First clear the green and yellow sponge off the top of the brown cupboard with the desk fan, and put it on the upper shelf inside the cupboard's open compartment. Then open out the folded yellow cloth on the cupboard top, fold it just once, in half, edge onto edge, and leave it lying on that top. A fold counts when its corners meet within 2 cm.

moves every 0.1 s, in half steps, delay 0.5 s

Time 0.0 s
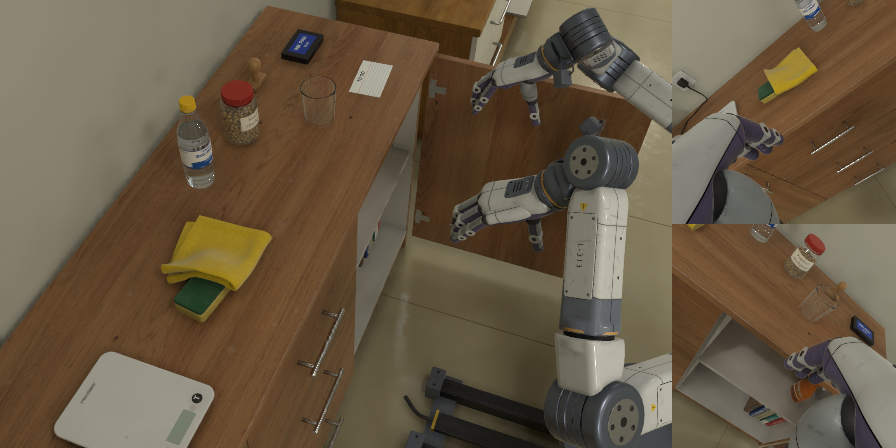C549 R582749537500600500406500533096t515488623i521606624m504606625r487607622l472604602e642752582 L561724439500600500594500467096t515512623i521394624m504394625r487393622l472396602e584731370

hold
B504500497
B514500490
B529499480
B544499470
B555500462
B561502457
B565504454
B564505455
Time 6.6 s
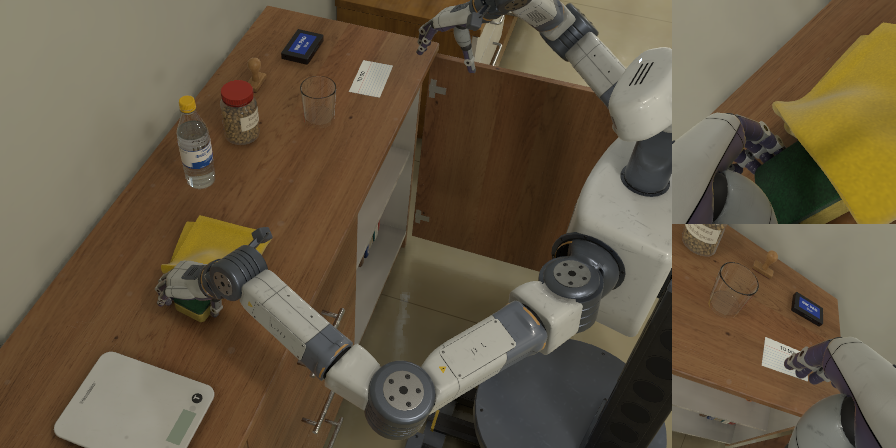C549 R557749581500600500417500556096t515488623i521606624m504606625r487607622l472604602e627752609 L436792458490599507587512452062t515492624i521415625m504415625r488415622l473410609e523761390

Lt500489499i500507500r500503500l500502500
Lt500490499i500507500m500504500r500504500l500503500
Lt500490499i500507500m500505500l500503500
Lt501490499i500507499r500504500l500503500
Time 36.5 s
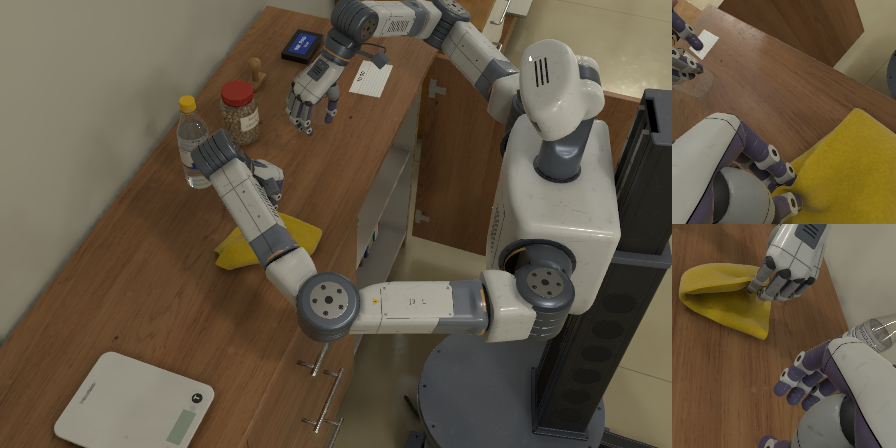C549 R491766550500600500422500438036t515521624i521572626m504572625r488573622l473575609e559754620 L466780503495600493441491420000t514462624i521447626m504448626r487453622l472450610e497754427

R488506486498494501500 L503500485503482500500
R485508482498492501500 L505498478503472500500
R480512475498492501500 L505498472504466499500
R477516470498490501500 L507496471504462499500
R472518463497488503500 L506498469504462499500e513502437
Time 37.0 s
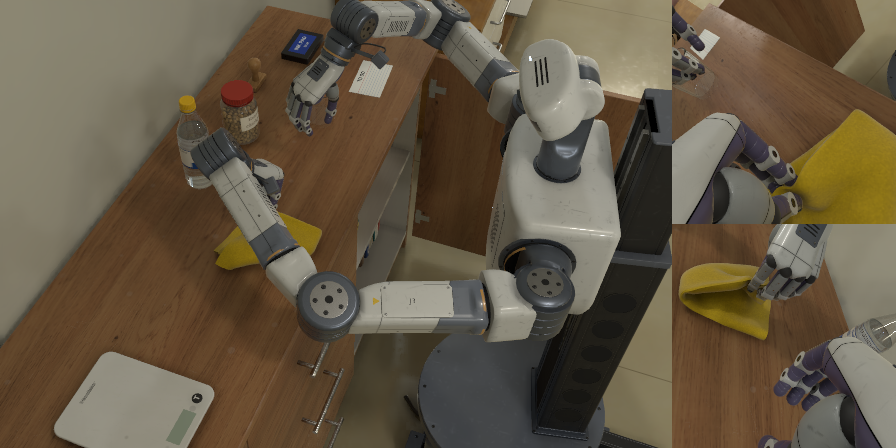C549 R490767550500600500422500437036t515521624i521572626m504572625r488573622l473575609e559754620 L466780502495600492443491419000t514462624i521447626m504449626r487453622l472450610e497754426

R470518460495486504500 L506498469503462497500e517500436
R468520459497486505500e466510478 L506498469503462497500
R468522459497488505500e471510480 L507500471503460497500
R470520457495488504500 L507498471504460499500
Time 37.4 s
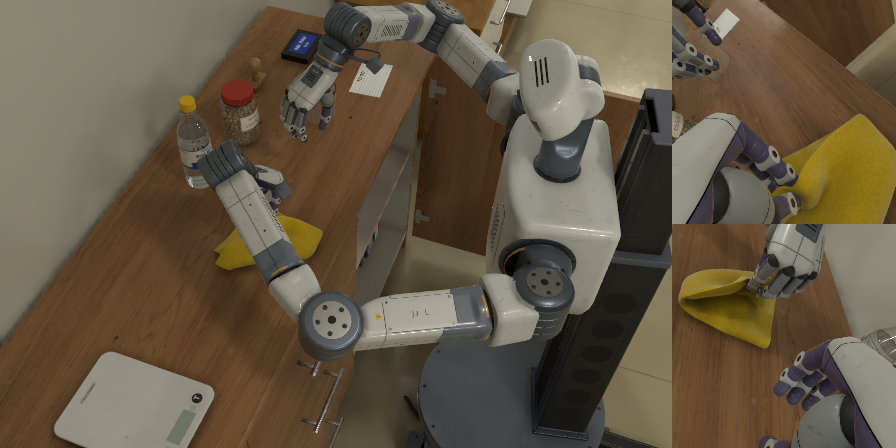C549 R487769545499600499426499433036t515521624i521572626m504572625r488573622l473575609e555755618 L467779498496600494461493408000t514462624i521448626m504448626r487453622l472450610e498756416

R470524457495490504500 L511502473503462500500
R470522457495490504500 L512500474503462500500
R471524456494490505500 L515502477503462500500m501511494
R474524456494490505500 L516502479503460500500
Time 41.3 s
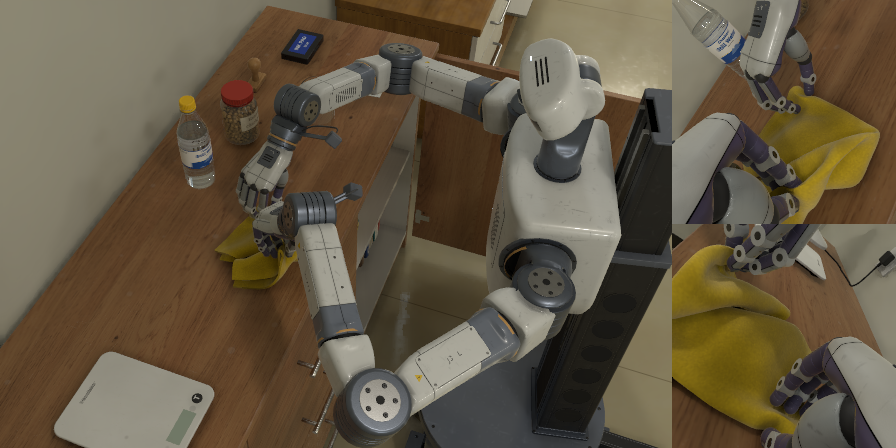C549 R465793514491599486446483418017t515529624i521560626m504561625r488562622l473564609e535770600 L477780480500600500558500419000t512462624i521449626m505447626r487453622l472450610e513754383

Rt500508499i500493498m500494499r500494500l500495500
R500502500t500509499m500494499r500494500l500495500
R500494500t500507498i499496499m500498499l500494500
R499482498t501519494i498490496m500495497
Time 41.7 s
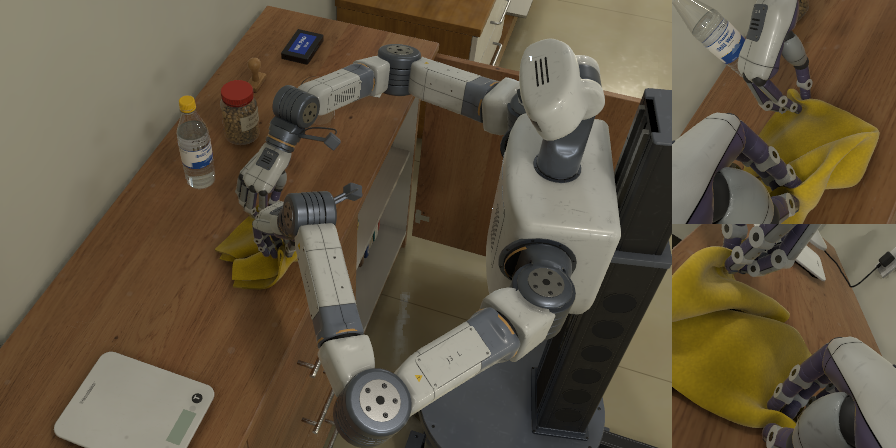C549 R465793513490599486446483418007t515533625i521553626m504555626r488554622l472557609e534770599 L478780479500600500558500419000t512462624i521449626m505447626r487453622l472450610e513754383

R496464495t503531487i498483493m501491495
R495450491t505539481i498479490m501489494
R495448491
R498456494
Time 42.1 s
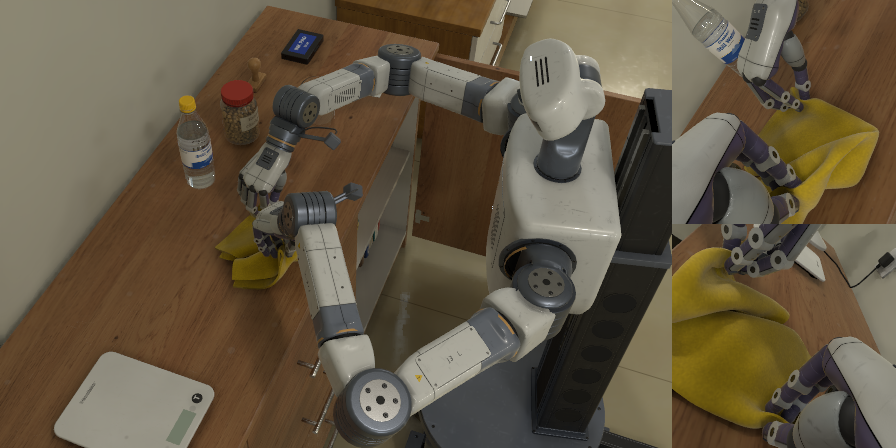C549 R465792513491599486446483418003t515534626i521551626m504553626r487548622l472550609e534770599 L477780480500600500558500419000t512462624i521449626m505447626r487453622l472450610e513754383

R499474498
hold
hold
R499500498
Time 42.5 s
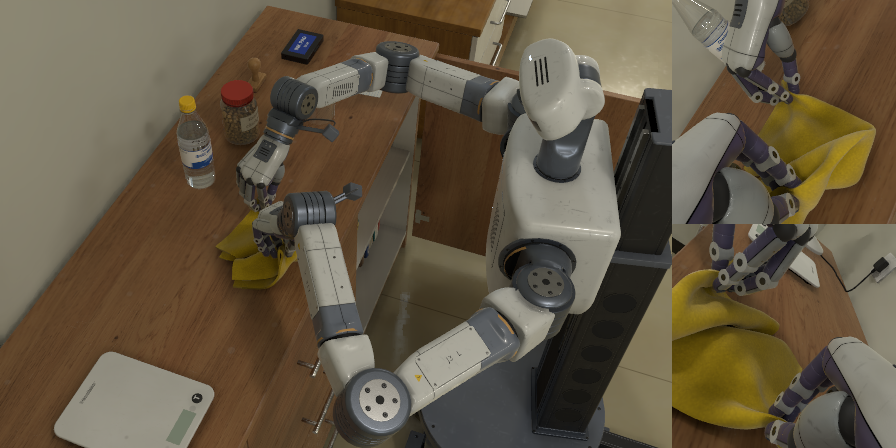C549 R464783511491599486446483418001t514535625i520550626m504552625r488547622l472549609e532766597 L477780479500600500558500419000t512462624i521449626m505447626r487453622l472450610e513754383

R499498498 L499500498
R505490496500506500500 L498494491501498502500
R511480494500514500500 L496486483501496502500
R517466489502526499500e502464506 L495476473503492500500
R523456486503534497500 L493468464503490500500e521486475
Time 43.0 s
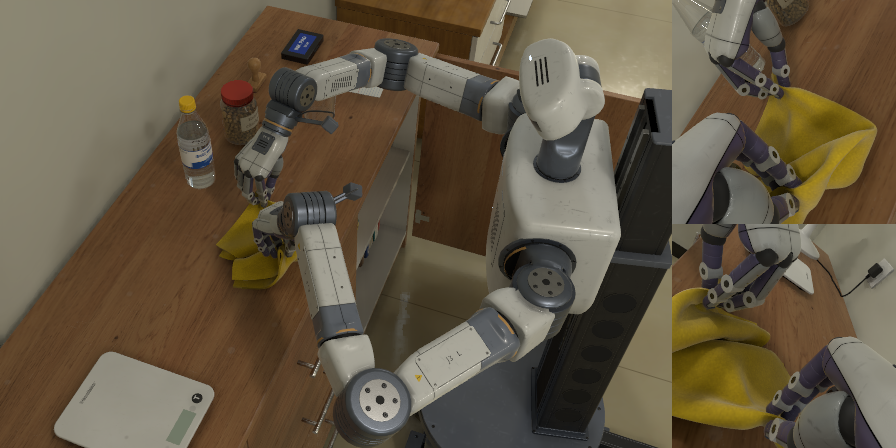C549 R464781511491599486446483418001t514535625i521550626m504552625r488547622l472549609e531765597 L477780480500600500558500419000t512462624i521449626m505447626r487453622l472450610e513754383

R526450484503540497500 L490460454503486503500
R527448483503540497500 L488452445503484503500
R526448481503542497500 L488450442503484503500
R527448480503542497500 L489450439503484503500
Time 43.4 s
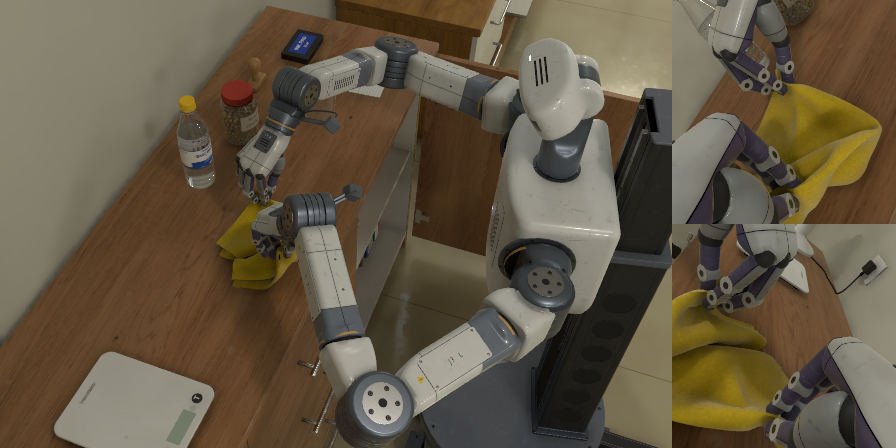C549 R466777510490599487436484425001t514535625i521550626m504552625r488547622l472549609e531762597 L477777476499600501561501421000t512462624i521449626m505447626r487453622l472450610e514753381

R529452476502542499500 L489454439504482505500
R532456473500542500500 L489456436504480505500
R535462471500542500500 L492458434504480505500
R537466469500542500500 L492462431504480505500
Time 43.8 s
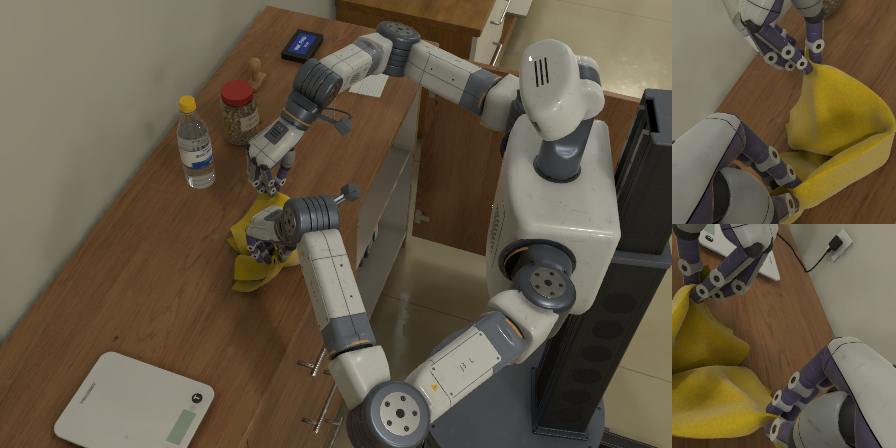C549 R470768507489599492420486441001t513535625i521550626m504552625r488547622l472549609e530752596 L475769467498600502567503426000t512462624i521449626m505447626r487453622l472450610e520750375

R540470467500542500500e486442449 L492466428504478505500
R542474463501542502500 L492470428504478505500
R542476463501542502500 L495472429502478506500
R542476463501542502500 L496474430502478506500
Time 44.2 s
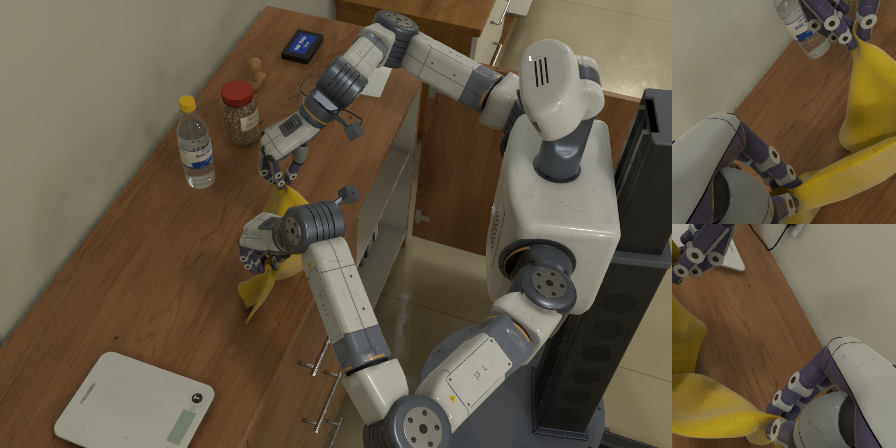C549 R476760503487599495407487465001t513535625i521550625m504552625r488547622l472549609e528742590 L473760455494600504576508435000t511462624i521449626m506447626r487453622l472450610e526749369

R540478464501540502500e499438433 L497478437502478506500
R540480464500538503500e509428435 L496482446503482503500e533496480
R534484472500530503500e515434449 L498486460501486502500
R523488481500522500500e513452463 L498488473501490502500
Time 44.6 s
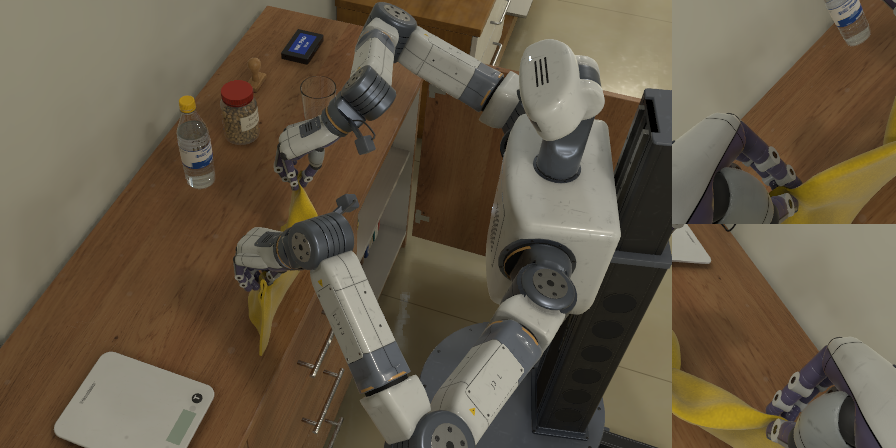C549 R485754495485599500401485496001t512536625i521550625m504552625r488547622l472549609e525731579 L471754440489599506585512449000t511461624i521449626m506447626r487453622l472450610e534749363

R511494491 L498496486
hold
hold
hold
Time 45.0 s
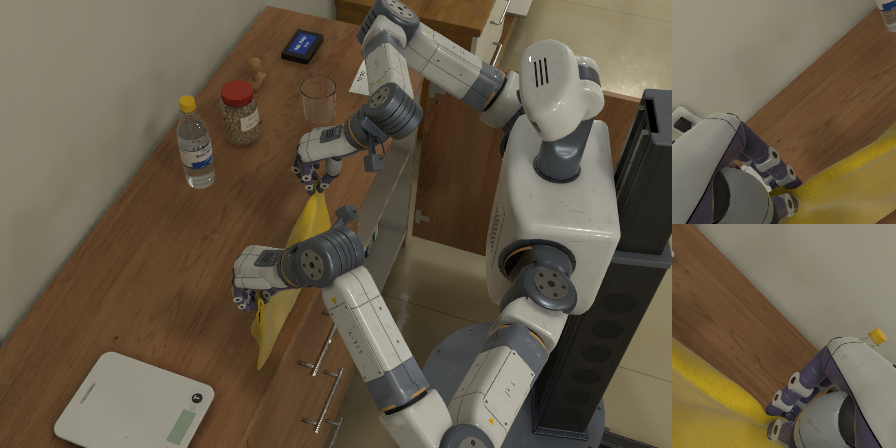C549 R492750489484599503403483519000t512536625i521550625m504553625r488547622l472549609e526719567 L471750430486599506590515459000t511461624i521449626m506446626r487453622l472450610e540749359

Rm501489495
hold
hold
hold
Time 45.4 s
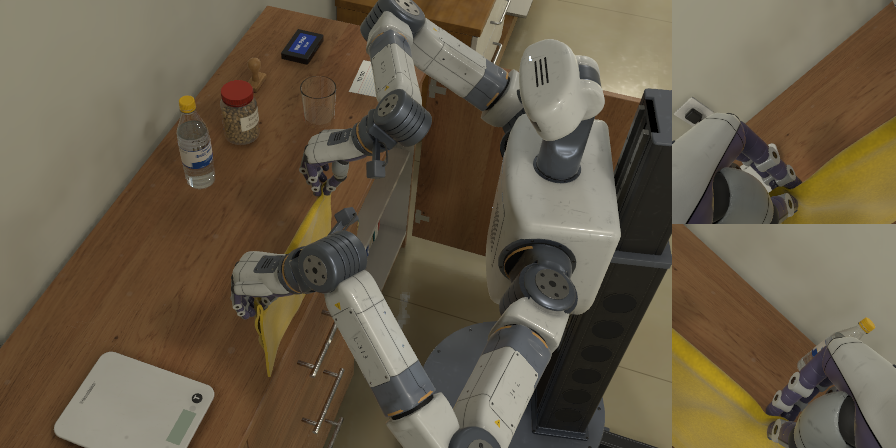C549 R493750488485599504404484522000t512536625i521550625m504553625r488547622l472549609e527716564 L470750429486599506590515460000t511461624i521449626m506446626r487453622l472450610e541749359

hold
hold
hold
hold
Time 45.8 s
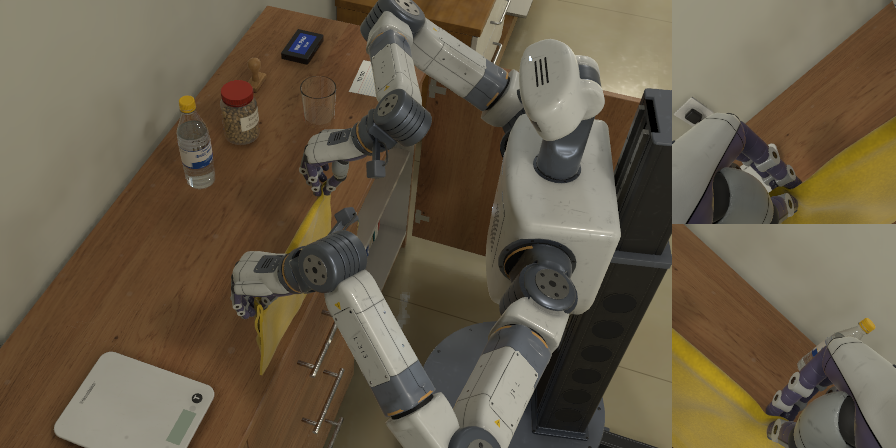C549 R493750488485599504404484522000t512536625i521549625m505553625r488547622l472549609e527716564 L470750429486599506590515460000t511461624i521449626m506446626r487453622l472450610e541749359

hold
hold
hold
hold
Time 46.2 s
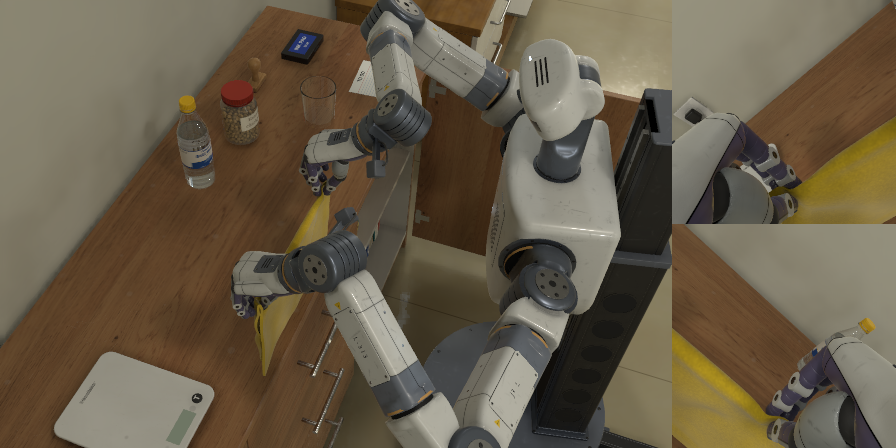C549 R493750488485599504404484522000t512536625i521549625m505553626r488547622l472549609e527716564 L470750429486599506590515460000t511461624i521449626m506446626r487453622l472450610e541749359

hold
hold
hold
hold
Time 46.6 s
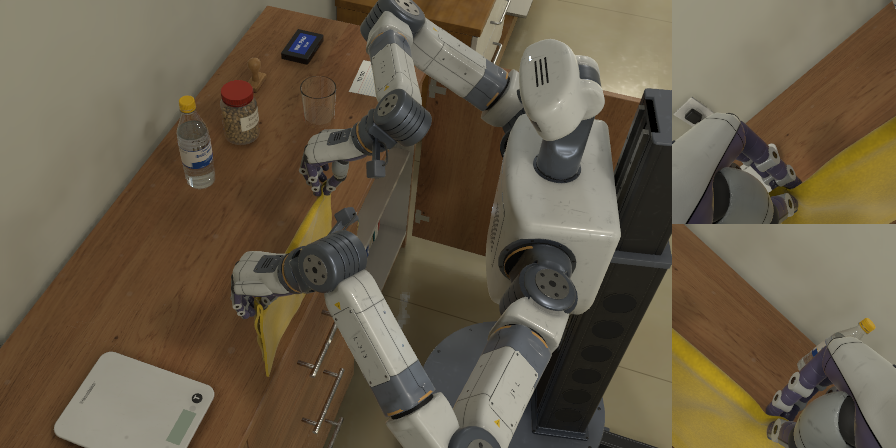C549 R493750488485599504404484522000t512536625i521550625m505553626r488547622l472549609e527716564 L470750429486599506590515460000t511461624i521449626m506446626r487453622l472450610e541749359

hold
hold
hold
hold
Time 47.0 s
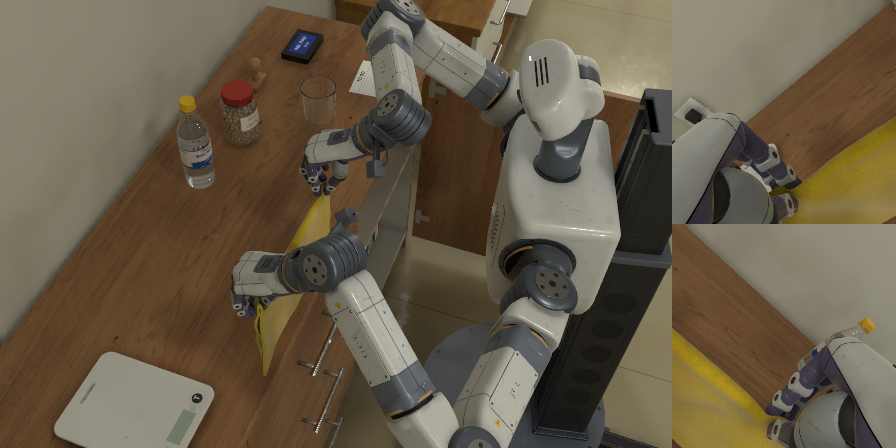C549 R493750488485599504404484522000t512536625i521550625m505553626r488547622l472549609e527716564 L470750429486599506590515460000t511461624i521449626m506446626r487453622l472450610e541749359

hold
hold
hold
hold
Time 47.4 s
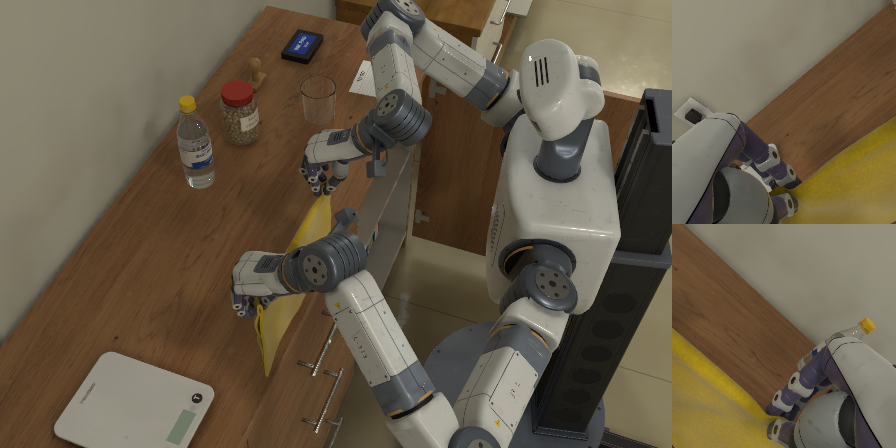C549 R493750488485599504404484522000t512536625i521550625m505553626r488547622l472549609e527716564 L470750429486599506590515460000t511461624i521449626m506446626r487453622l472450610e541749359

R494520502500502500500e504494505 L495518507
R485540507500504500500e509488508 L487540513500498500500
R464560517500504500500e513486513 L468560521500496500500
R447564523500506500500e506500516 L449566527500494500500
R432566531500506500500e491522518 L433566532
R427564532500506500500e483538517 L426564533500496500500
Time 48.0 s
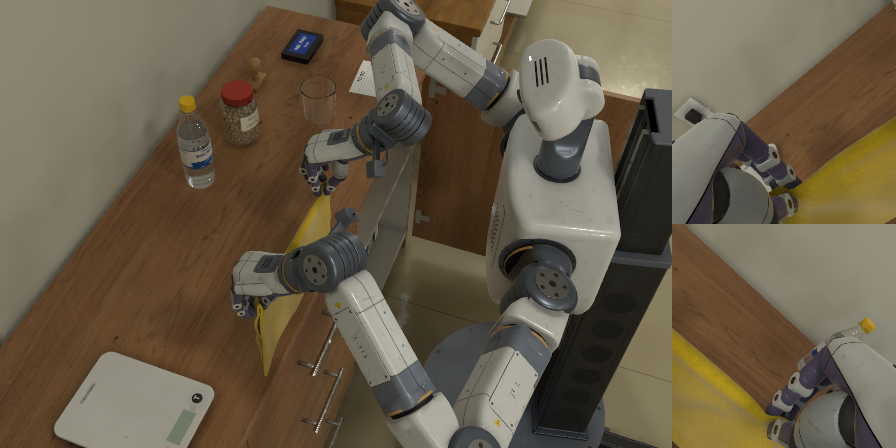C549 R493750488485599504404484522000t512536625i521549625m505553626r488547622l472549609e527716564 L470750429486599506590515460000t511461624i521449626m506446626r487453622l472450610e541749359

R426564533500506500500e476554518 L426564530501496502500
R427566532 L429568530
R432570528 L432570528
R437574524 L435574525500498500500
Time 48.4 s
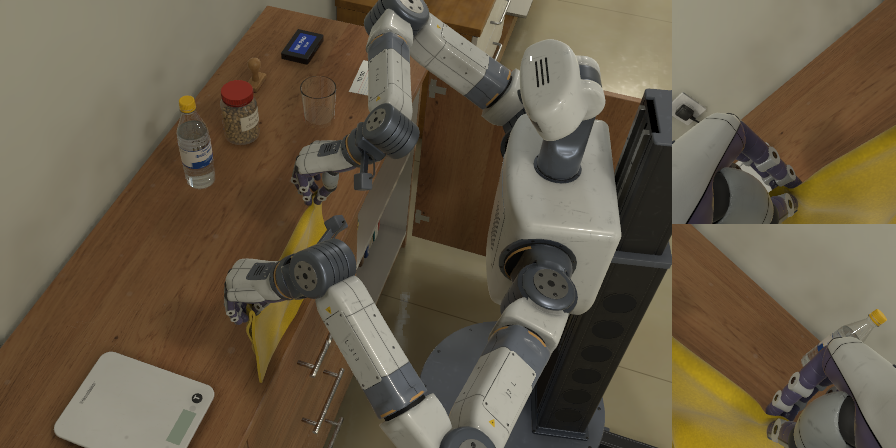C549 R486761492485599504404484525000t512536625i521549625m505553626r488547622l472549609e528716567 L463761433486599506591515462000t511461624i521449626m506446626r487453622l472450610e537752361

R447568521 L446568519
R457560517498502501500 L456560516
R469550513 L469550513
R478542508 L479540509
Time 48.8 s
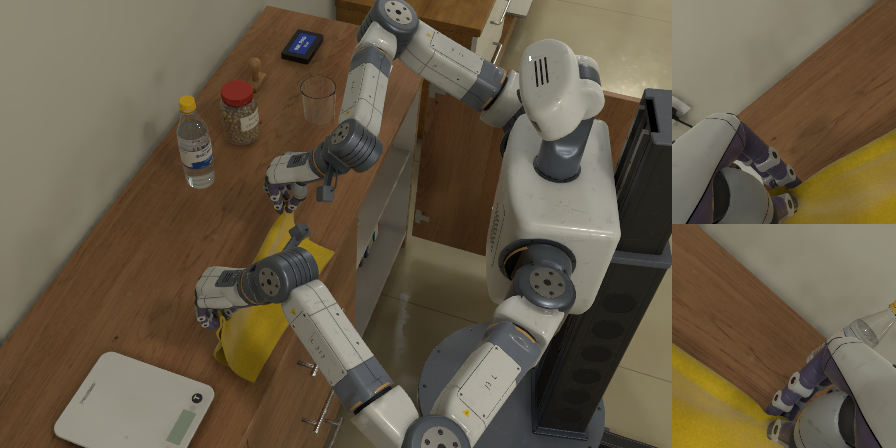C549 R472773498485599505405484528000t512536625i521549625m505553626r488547622l472549609e523726570 L449773439486599506592516464000t510461624i521449626m506446626r487453622l472450610e528755367

R488526505 L488526505
R496510501
hold
hold
